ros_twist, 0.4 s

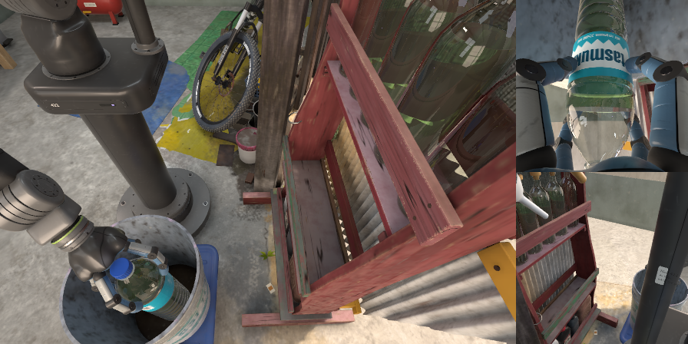R 527 226 240, 31 51 -80, -31 85 43, 83, tips 0 -51 146, 49 0 146, 1 48 146, -52 -1 146. Camera 655 445 784, -59 4 -80, 4 100 2

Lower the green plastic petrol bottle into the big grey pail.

twist: {linear: {x: 0.005, y: 0.001, z: -0.231}, angular: {x: 0.00, y: 0.00, z: 0.00}}
gripper: {position: 0.068}
thumb: {thumb_x: 0.000, thumb_y: 0.000, thumb_z: 0.000}
index: {index_x: 0.000, index_y: -0.002, index_z: 0.000}
middle: {middle_x: 0.000, middle_y: 0.000, middle_z: 0.000}
ring: {ring_x: 0.000, ring_y: 0.003, ring_z: 0.001}
